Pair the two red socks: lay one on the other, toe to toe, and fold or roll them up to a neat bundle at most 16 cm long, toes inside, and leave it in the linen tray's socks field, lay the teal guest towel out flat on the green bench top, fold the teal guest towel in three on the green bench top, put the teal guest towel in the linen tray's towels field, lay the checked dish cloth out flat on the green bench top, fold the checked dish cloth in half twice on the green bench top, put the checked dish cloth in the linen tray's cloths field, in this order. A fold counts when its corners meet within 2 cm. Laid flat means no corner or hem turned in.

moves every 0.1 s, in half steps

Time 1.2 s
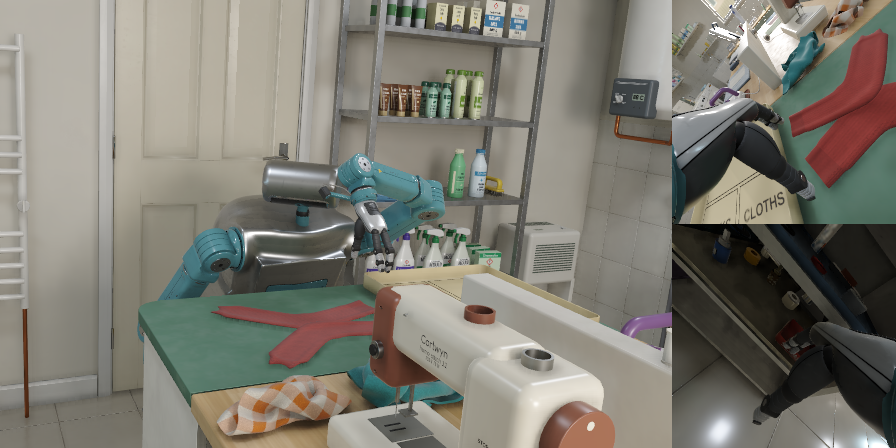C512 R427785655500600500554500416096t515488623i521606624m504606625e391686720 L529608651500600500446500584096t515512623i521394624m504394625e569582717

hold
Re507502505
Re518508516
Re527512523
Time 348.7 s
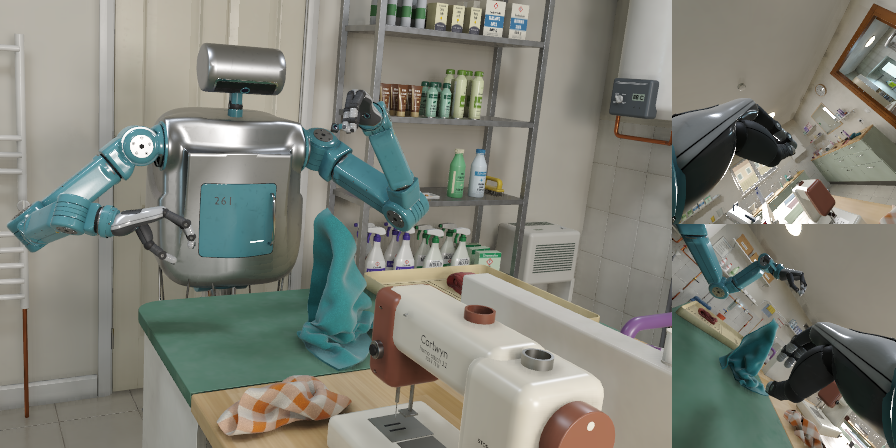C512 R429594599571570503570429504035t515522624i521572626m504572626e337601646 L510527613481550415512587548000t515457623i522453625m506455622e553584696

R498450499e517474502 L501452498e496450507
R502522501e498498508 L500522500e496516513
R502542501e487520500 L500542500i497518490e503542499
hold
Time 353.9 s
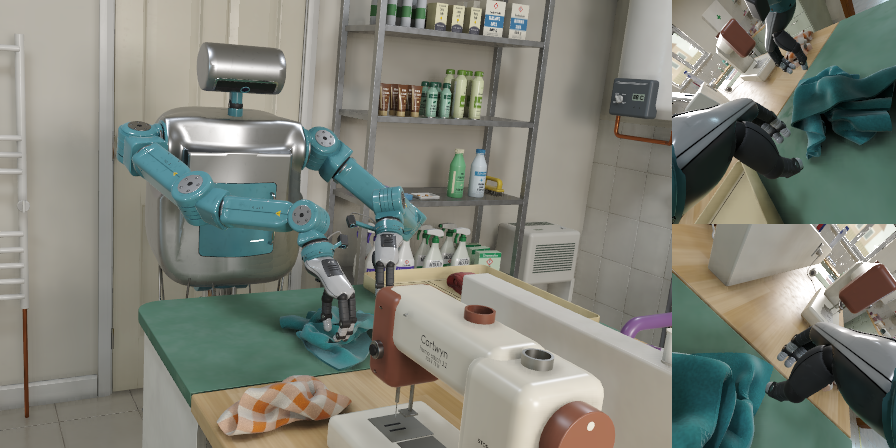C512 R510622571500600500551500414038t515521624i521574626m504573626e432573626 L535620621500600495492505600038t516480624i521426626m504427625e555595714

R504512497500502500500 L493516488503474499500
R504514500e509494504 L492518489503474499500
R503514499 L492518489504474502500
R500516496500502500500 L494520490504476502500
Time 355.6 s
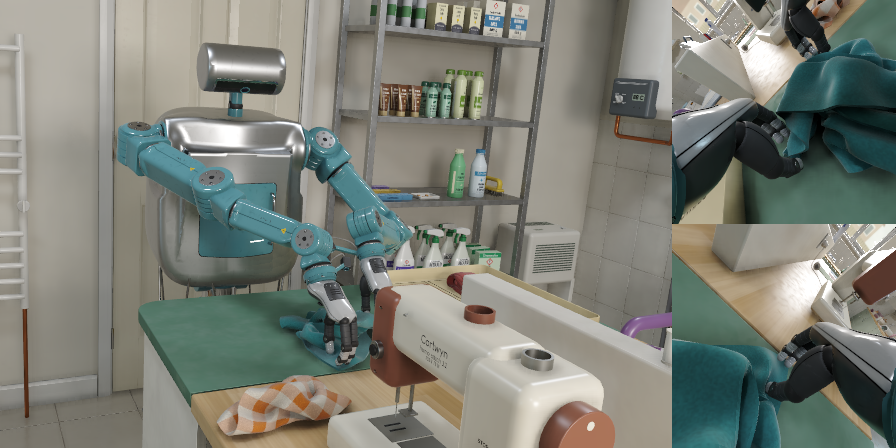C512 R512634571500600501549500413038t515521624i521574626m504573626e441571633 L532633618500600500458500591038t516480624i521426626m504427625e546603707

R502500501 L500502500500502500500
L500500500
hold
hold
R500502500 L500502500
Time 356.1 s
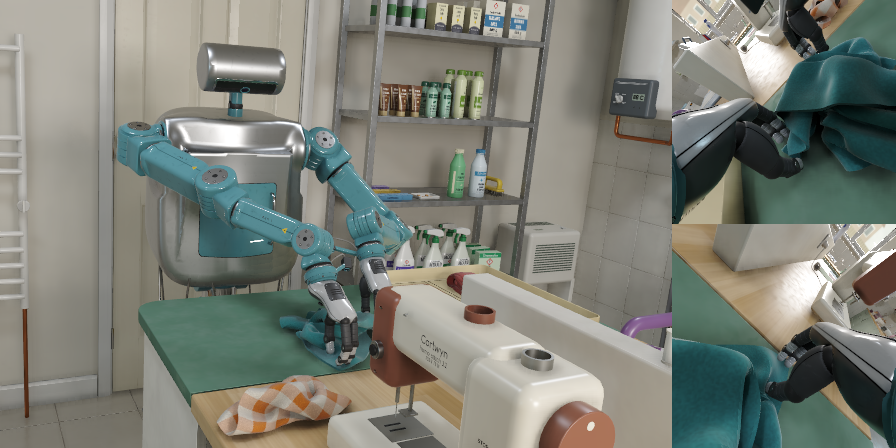C512 R512634572500600500549500413038t515521624i521574626m504573626e442571634 L532633618500600500459500591038t516480624i521426626m504427625e546603708

R500506500 L500506500
R499508502 L500508500
R497508501 L500508500
R497510501t500499500 L500506500
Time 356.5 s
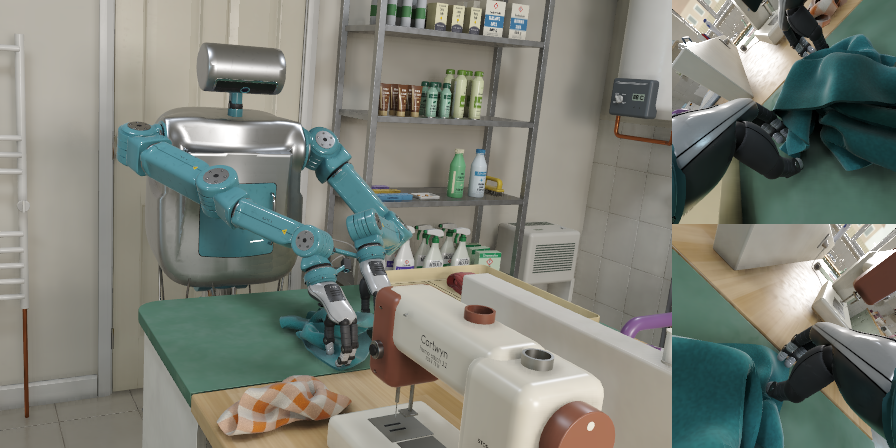C512 R512635572500600500549500413037t515521624i521574626m504573626e443571635 L532635618500600500459500591038t516480624i521426626m504427625e546604708

Ri500499500 L500506500
hold
hold
Rt500504500i500494500m500495500 L500504500t500496500i500506500m500505500
L500506500
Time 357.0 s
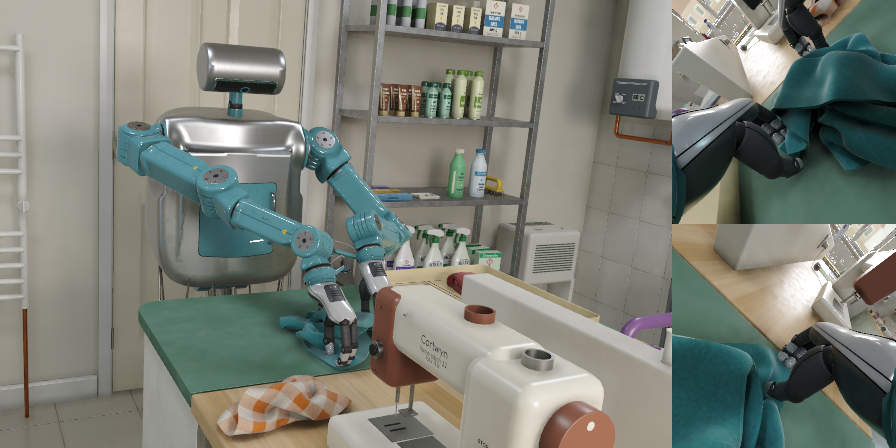C512 R512635572500600500549500413036t515521624i521573626m504573625e443571635 L532635618500600499459501591037t516480624i521427626m504427625e545604708

Ri500494500m500495500 Li500507500m500505500
Rt500504500i500494500m500495500 L500508500t500496500i500508499m500505500
Rt500504500i500494500m500495500 Lt499496500i500508499m500505500
R498508499t500504500i500494500m500495500 Li500508499m500505500
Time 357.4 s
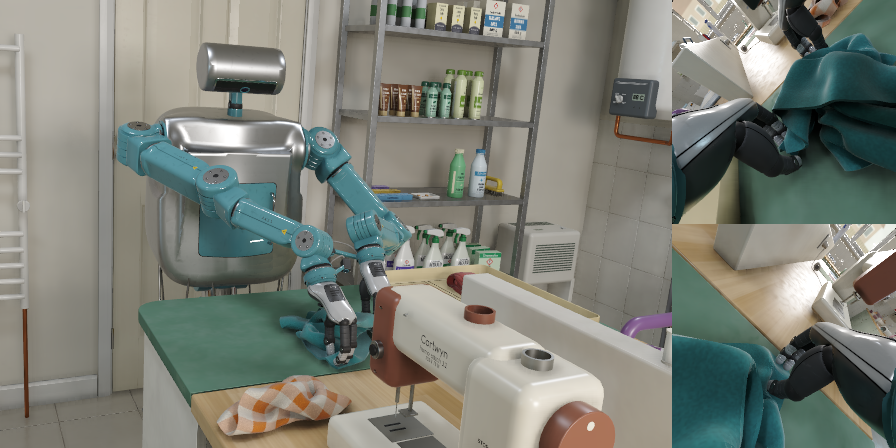C512 R512635572500600500549500413026t515524624i521566626m504566625e443571635 L532635618500600499459501591026t515476624i521435625m504434626e545604708

Rt500505500i500493500m500495500 Lt500496500i500505500m500506500
Rt500505500i500493500m500495500 Lt500495500i500504500m500506500
Rt500505500i500493499m500495500 Li500505500m500506500
Rt500505500i500493499m500495500 Lt500494500i500505500m500506500
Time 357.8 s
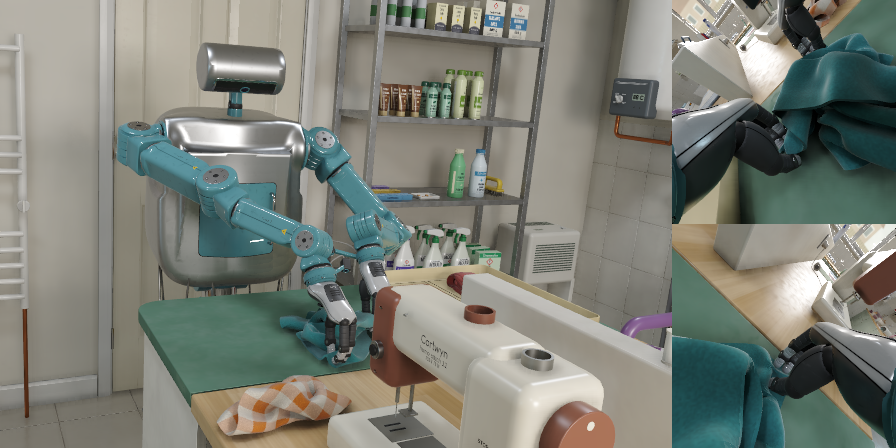C512 R512635572500600500549500413016t515528625i521559626m504560625e443571635 L531635618500600500459500591019t515474625i521440626m504441626e545604708

Rt500506500i500493500m500495500 Lt500493500i500505500m500506500
Rt500506500m500495500 Lt500492500i500506500m500506500
Rt501507500i500494500m500495500 L503508499t500491499i500507499m500506499
Rt501507499i500493498m500495500 L503508499t500489498i500507499m500506499
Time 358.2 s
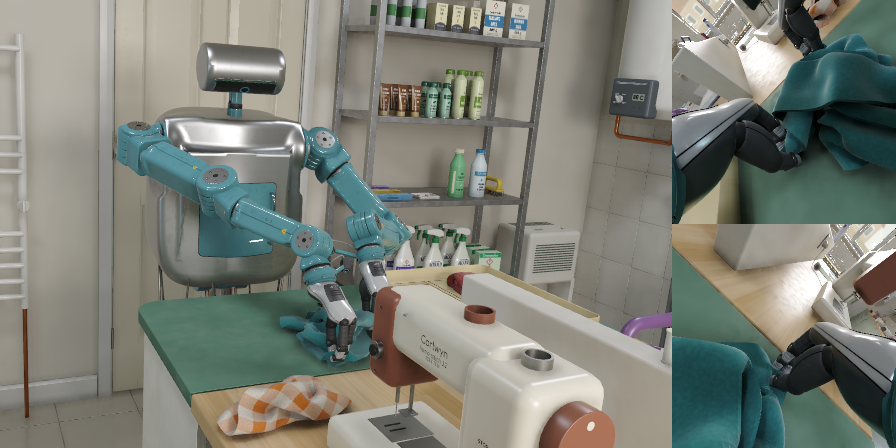C512 R512635572500600500549500413006t515532625i522553626m504554626e443571635 L531635618500600500459500591012t515473626i521445626m504448626e545604708

Rm500494500 L503506499t500488498i500507498m500506499
Rt500503499i499497499m500494500 Lt500492499i500507499
Rt501508498i499495498m500498499 Lt500489498i500505499m500502499
Rt501515497i499491497m501497498 Lt500482495i499509497m500504498
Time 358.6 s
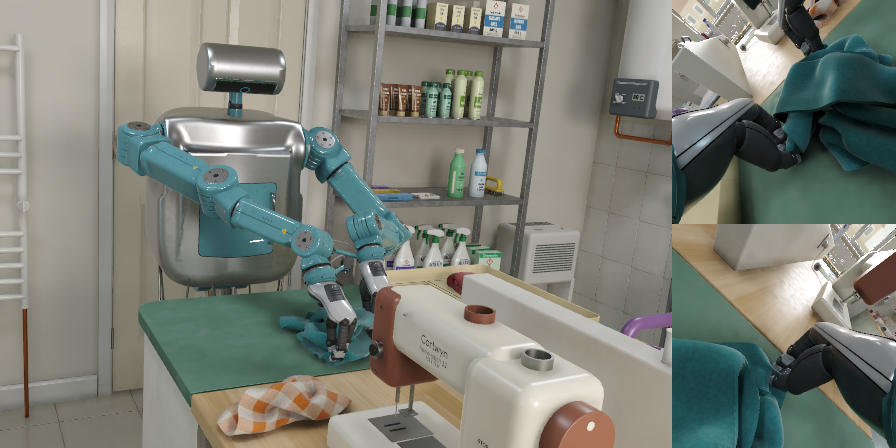C512 R512634572500600500549500413004t515531625i521550625m504550626e443571635 L532635618500600500459500591008t516472626i522448626m504451626e545604708

Rt502521494i498488495m501496497 L500508500t501476493i498513495m501506497
Rt502522493i498487495m501494497 Lt501475493i498513495
Rt502522493i498486494 Lt501477493m501506497
L503508499
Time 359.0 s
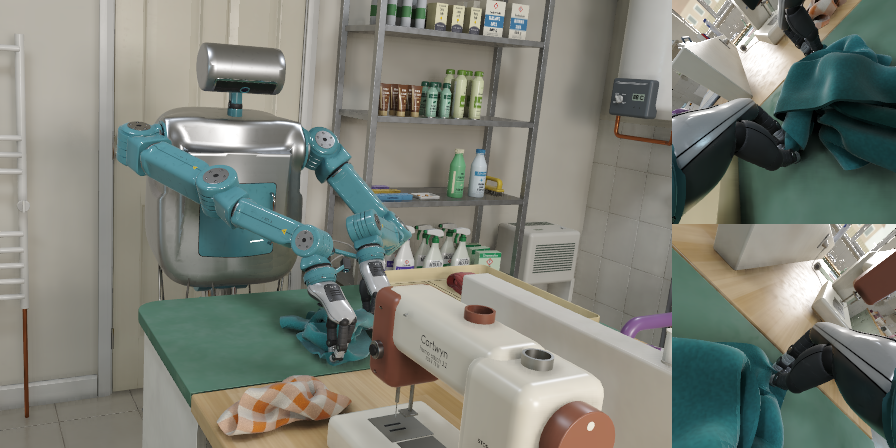C512 R512634572499600500549500413002t514533625i521550625m505551626e443571635 L531635618500600500459500591004t516469626i521449626m504452626e545604708

Lt501478493i499513495
hold
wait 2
Re492508494
R501506498501502498500 L502506501
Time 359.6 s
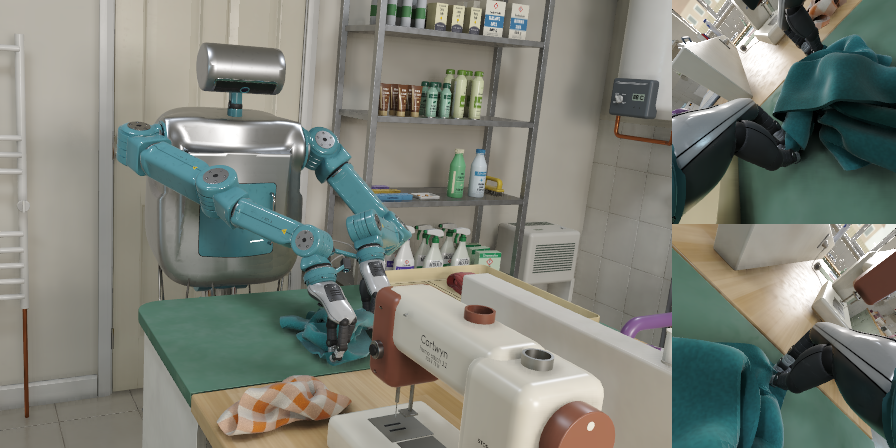C512 R512634572500600500549500413002t514533625i519549625m505551626e442571635 L531635618500600500459500591004t516469626i521449626m504452626e545604708

R502502496 L502500501501498498500
R498496499499500497500 L504492502499498497500
R496488500496500498500 L504484502
R493484501496500498500 L502480501496500498500
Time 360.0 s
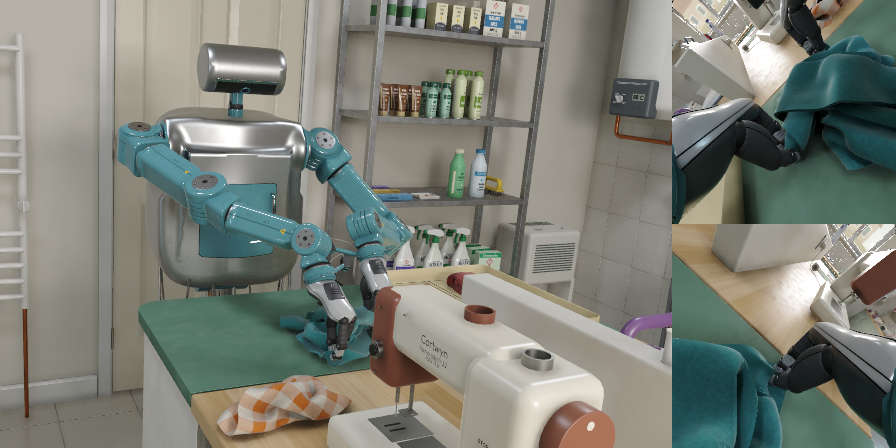C512 R512633572501600499549499413002t513533625i519549625m505552626e436574629 L532633618501600499459501591003t516469626i521450626m504452626e546604708

R496478503497500496500e471496473 L501476503496500498500
R496476505497500496500 L505476504496500498500
R492474503495498496500e467488468 L505474504495502497500
R489472504495496497500 L506472505493502496500
